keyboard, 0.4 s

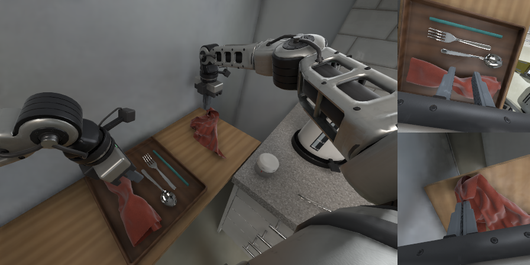R 35 376 540, -2 100 -2, 68 0 -73, 2. L -165 335 192, 17 97 18, 72 0 -70, 31. Base. Head -22 45. Camera 442, 0 71 71, 100 0 0

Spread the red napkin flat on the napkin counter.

R> d3 f25 w5 x2
